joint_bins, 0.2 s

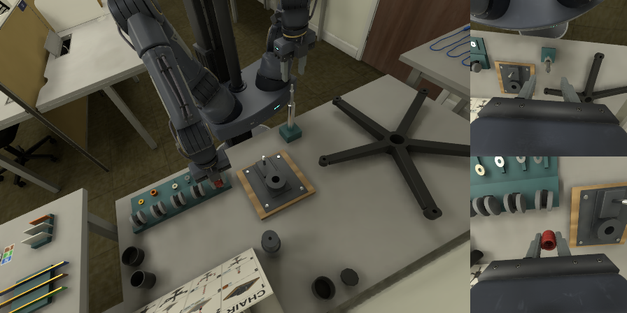R joints -4 14 -28 113 -16 48 -1, 368 -360 833, 0 0 -100, 21 98 0, 28. L joints -51 11 -5 107 -13 76 39, 295 31 987, 0 0 -100, 20 98 0, 50. Torso joints 406. Base. Camera 737 -421 1426, -56 22 -80, 57 80 -18

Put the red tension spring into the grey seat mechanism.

109 127 133 140 121 125 157 60 128 128 128 128 128 128 128 116 128 128 128 128
